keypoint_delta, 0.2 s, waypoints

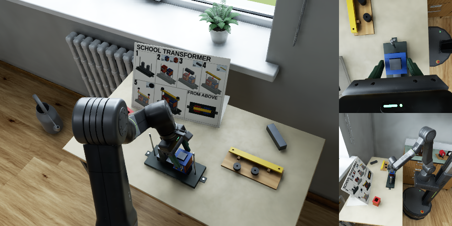R -51 1003 619, 26 95 -15, -51 0 -86, 65. Base. Camera 1110, -8 77 64, 100 10 0

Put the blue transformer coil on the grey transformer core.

R519457517472507485492505527 B500500500
